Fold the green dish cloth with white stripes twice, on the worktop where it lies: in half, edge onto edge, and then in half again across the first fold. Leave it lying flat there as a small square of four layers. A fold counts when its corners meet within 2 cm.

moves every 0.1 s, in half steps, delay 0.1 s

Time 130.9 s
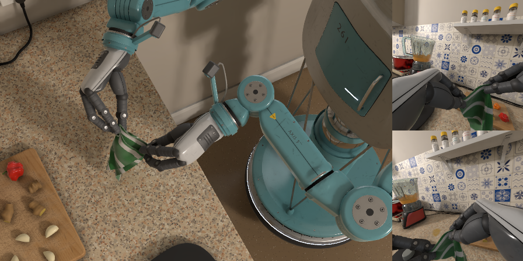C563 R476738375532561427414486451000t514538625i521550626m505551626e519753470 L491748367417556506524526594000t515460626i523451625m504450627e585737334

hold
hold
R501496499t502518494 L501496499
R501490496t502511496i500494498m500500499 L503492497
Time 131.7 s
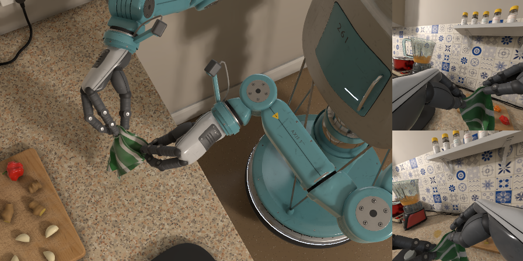C563 R477734373532561427414486451021t515528624i521563627m504564625e518750469 L492743365417556506524526594000t515460626i523451625m504450627e585735333

R501476499t500494500i500508498m500507500 L504466487497502492500
R499486507i500502500 L501464484494504480500
R494488514 L501462482491508475500
R492490517 L500464480491510472500
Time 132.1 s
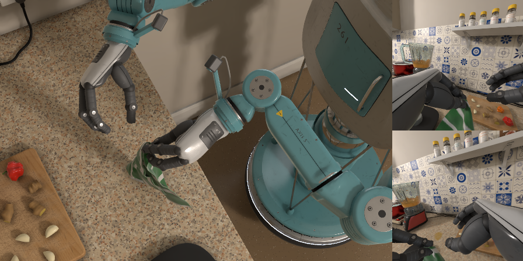C563 R477730374531561427414486451034t515522624i521571625m504571625e516748469 L493736362424565506529526592000t515460626i523451625m504450627e585728331

R492490517 L499468482489510472500
R492494517 L499470482489510472500
R492496520500502500500 L499472484489510472500
R492498520 L499474484487510473500
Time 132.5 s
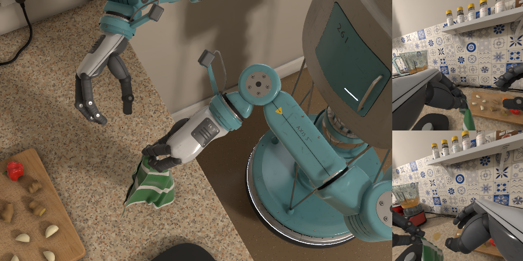C563 R475728378531561427414486452034t515522624i521571625m504571625e515748471 L493730358442581505543525587000t515460626i523451625m504450627e585719330

R493500518497502500500 L499476484486512475500e497456506
R492504517497502500500 L497478483486512475500
R492508517497504500500 L497480483484512476500
R492514517 L496484484483512475500
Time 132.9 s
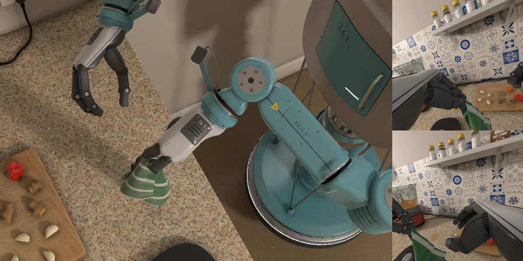C563 R473729381530560425413485453034t515522624i521571625m504571625e516749474 L493726354456590501553525581000t514460626i523451625m504450627e584711332

R492514514499504499500 L496484484482510476500
R494514511497504500500 L497484486482510476500
R497516511499504501500 L497486486482512479500
R494518511499504501500 L497488486482512479500
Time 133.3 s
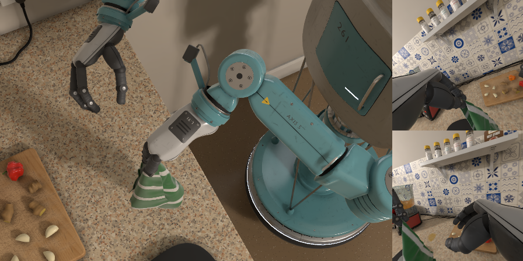C563 R471733384527559424411484456034t515522624i521571625m504571625e517752477 L493723350474596490565525571000t514460626i523451625m504450627e582705335

R494520508 L496488484479512479500
R496518507497504500500 L496488487477512480500
R497520508 L496488487479512482500
R496520507497504500500 L497492486479512482500
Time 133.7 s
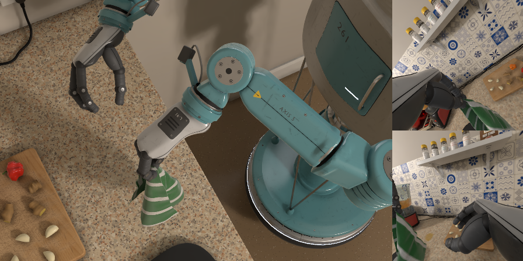C563 R470736386525557422411483459034t515522624i521571625m504571625e518755479 L493721347486597479574525563000t514460626i523451625m504450627e580701339

R497520506 L497492486476512482500
R497518506499504501500 L496494487476512484500
R497516506 L497494492480510489500t502477492m501509495
R497512503500502500500 L499494493486508492500
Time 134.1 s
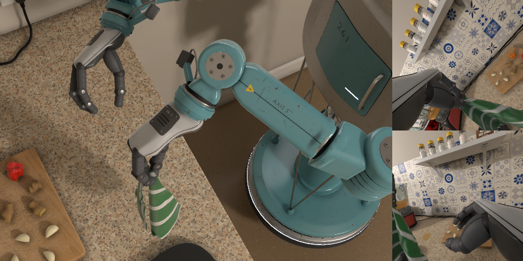C563 R470740387523557421410482461034t515522624i521571625m504571625e520758481 L493720344494593465582525552000t514460626i523451625m504450627e579699342

R499506501 L500498494492504494500
hold
L500500500
hold
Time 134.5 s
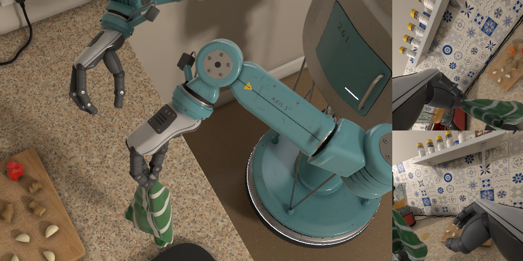C563 R470741387523557421409483461034t515522624i521571625m504571625e520759481 L493719343496592461583524550000t514460626i523451625m505450627e579698342

hold
hold
hold
hold
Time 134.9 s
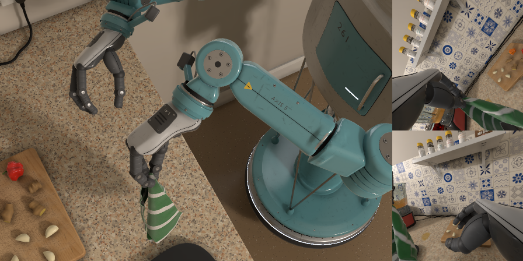C563 R470741387523557421410483461034t515522624i521571625m504571625e520759481 L493719343496592461583524550000t514460626i523451625m505450627e579698342

hold
hold
hold
hold
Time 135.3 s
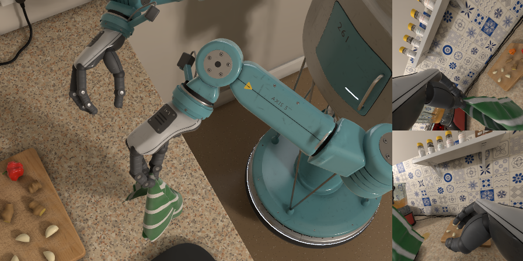C563 R470741387523557421410483461034t515522624i521571625m504571625e520759481 L493719343496592461583524550000t515460626i523451625m505450627e579698342

hold
hold
Lt502477492
hold
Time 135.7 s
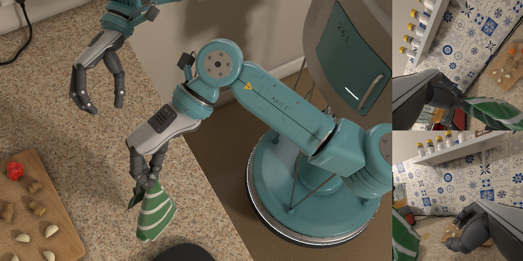C563 R470741387523557421410483461034t515522624i521571625m504571625e520759481 L493719343496592461583524550000t515460626i523451625m505450627e579698342

hold
hold
hold
hold
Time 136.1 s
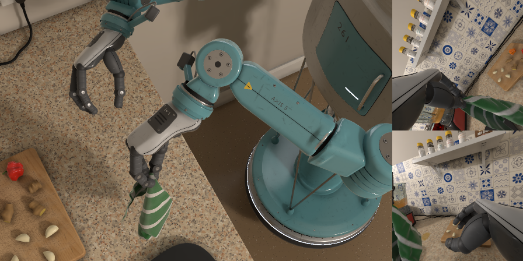C563 R470741387523557421410483461034t515522624i521571625m504571625e520759481 L493719343496592461583524550000t515460626i523451625m505450627e579698342

hold
hold
hold
hold
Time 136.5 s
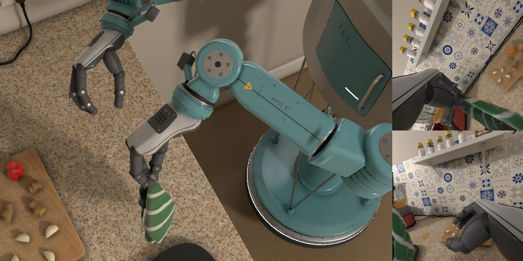C563 R470741387523557421410483461034t515522624i521571625m504571625e520759481 L493719343496592461583524550000t515460626i523451625m505450627e579698342

hold
hold
hold
hold
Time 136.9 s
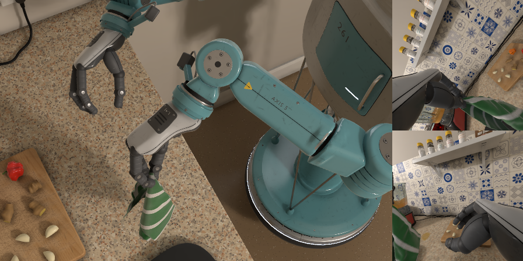C563 R470741387523557421410483461034t515522624i521571625m504571625e520759481 L493719343496592461583524550000t515460626i523451625m505450627e579698342

hold
hold
hold
hold
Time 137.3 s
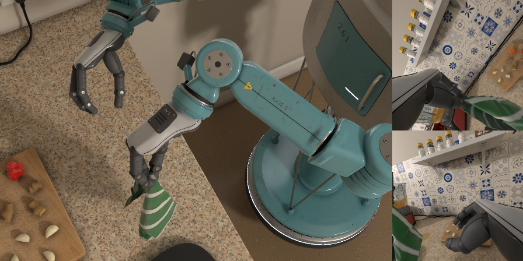C563 R470741387523557421410483461034t515522624i521571625m504571625e520759481 L493719343496592461583524550000t515460626i523451625m505450627e579698342

hold
hold
hold
hold
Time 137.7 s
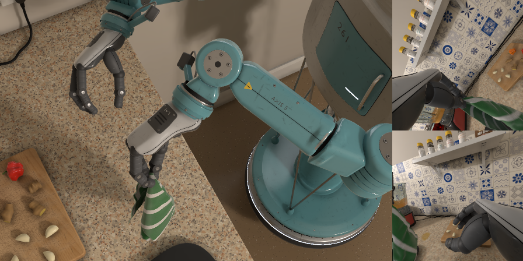C563 R470741387523557421410483461034t515522624i521571625m504571625e520759481 L493719343496592461583524550000t515460626i523451625m505450627e579698342

hold
hold
hold
hold
